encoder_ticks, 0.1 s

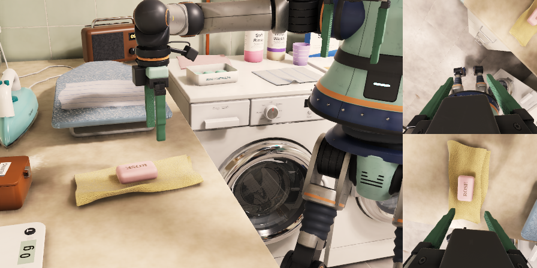R joints 82 58 -72 81 -96 99 -118, 492 -381 110, 1 1 -100, -63 -77 -1, 70. L joints 118 5 -82 87 -62 101 -94, 345 -38 282, 0 0 -100, 0 -100 0, 80. Torso joints 341. Camera 1206 145 472, -80 -46 -39, -50 86 1
2981,2706,1224,2973,960,3178,701,70,3389,2106,1110,3036,1340,3192,981,80,341

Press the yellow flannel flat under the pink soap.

2994,2737,1237,3051,984,3214,750,70,3389,2106,1110,3036,1339,3192,981,80,341
